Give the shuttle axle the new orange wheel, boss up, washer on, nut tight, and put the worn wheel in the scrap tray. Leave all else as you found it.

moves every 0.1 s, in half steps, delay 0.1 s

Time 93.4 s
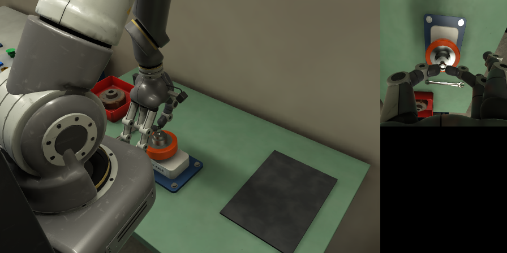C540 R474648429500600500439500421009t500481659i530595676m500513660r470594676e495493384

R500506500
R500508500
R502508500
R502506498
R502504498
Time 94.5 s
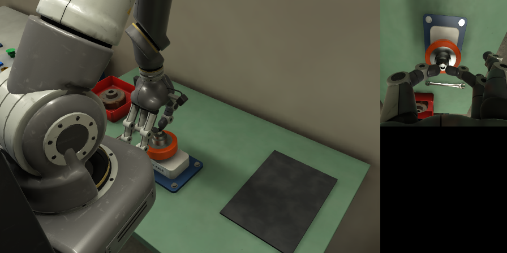C540 R475650429501600501437501422009t500481658i530595676m500514660r470594676e494494386

R502504502498608500500
R502504502498612500500
R502504502500614500500
R504504500500614500500
R504504500500612500500
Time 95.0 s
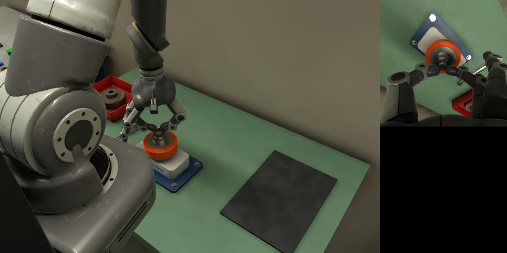C540 R475650429501600500400501508009t500481658i530595676m500514660r470594676e485492389

R504504500500612500500
R504504500500612500500
R504504500500612500500
R504504500500612500500
R504504500500612500500
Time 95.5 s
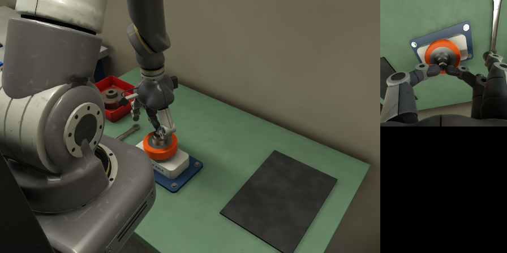C540 R476650429500600500458500591009t500481658i530595676m500514660r470594676e476490391

R504504498500612500500
R504504498500612500500
R502504498500612500500
R502504498500612500500
R502504498500612500500
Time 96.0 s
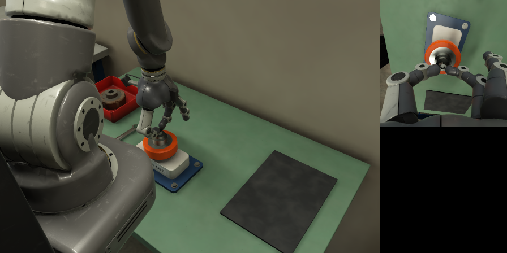C540 R476650429499600500559501581009t500481658i530595676m500514660r470594676e466490393

R500504498500612500500
R500502498498612498500
R500502498498614500500
R500504500500612500500
R498502500500612498500
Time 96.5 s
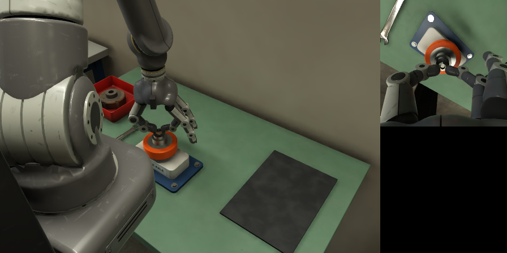C540 R476650428499600500599501487009t500481658i530595676m500513660r470594676e456491396

R498502500500612498500
R498504500500612500500
R498504500500612500500
R500504500500612500500
R500504500498612500500e448520511
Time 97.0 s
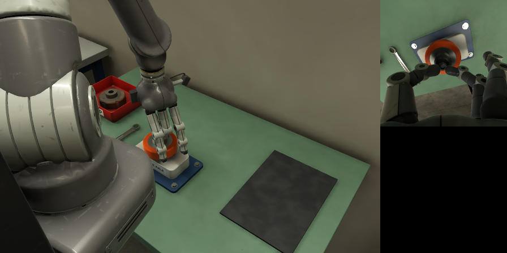C540 R475650428499600501547501411009t500481658i530595676m500513660r470594676e443493398

R500504502498612500500
R500504502500612498500
R500504502500604498500
R500504502500566500500
hold
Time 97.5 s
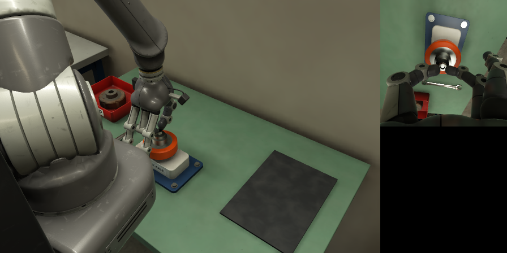C540 R474650429501600501438501421009t500481658i530595676m500513660r470594676e428500400

hold
hold
R500500500500500500500
hold
hold
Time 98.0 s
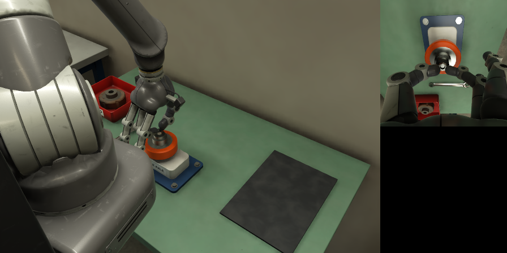C540 R474650429501600501431501428009t500481658i530595676m500513660r470594676e426500400

hold
R502502500500496500500t500504498m500494497
R502504500500492500500t500501500m500499500
R504506500500480500500t500499500m500501500
R506508500500464500500t500497500m500503500
R506506500500434500500t500495500m500504500
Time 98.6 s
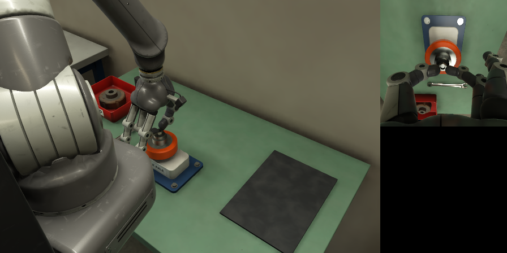C540 R475651429501600501434501425010t500481658i530595676m500514660r470594676e428500401

R504504500500406500500t500494500i500505497m500507500r500506498
R502502500500396500500t500496500i500516491m500506500r500515492
R500500500500394500500t500499500i500517491r500517491
R500498502500394500500t500501500i500516490m500501500r500516490
R500500500500394500500i500514490m500499500r500515490
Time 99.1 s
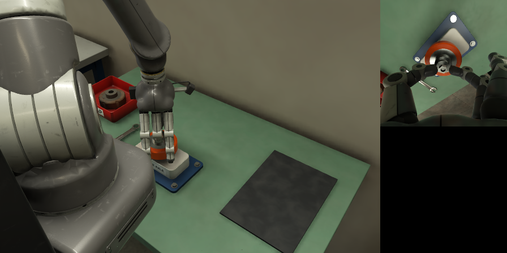C540 R475652429500600501515501401023t500475658i530608669m500522660r470607670e440495400

R500500500500396500500i500512491r500512491
R500500500500396500500i500509493r500508493
R500498500498396502500
R500500500498396500500r500503497
R500500500500396500500
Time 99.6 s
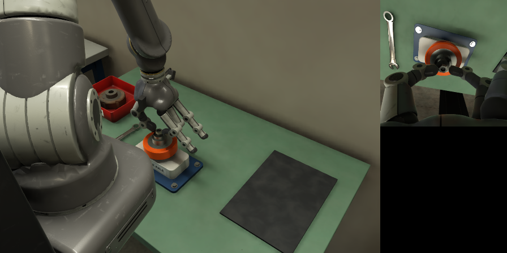C540 R476652429500600500592500461022t500476658i530624657m500521660r470621660e452492397

R500500500500394502500r500505496
R502500498500396502500r500505496
R502500500500396500500r500503497
R500498500500396500500
R498498500500396500500
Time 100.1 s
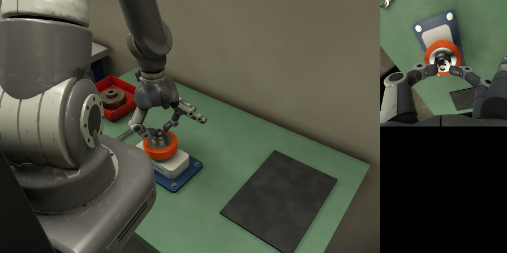C540 R476652429500600500581500558022t500476658i530624657m500521660r470624657e462491395

R500500498500396500500r500503497
R500500498498396500500
R500500500498396500500
R500500500500396502500
R502500500500396502500
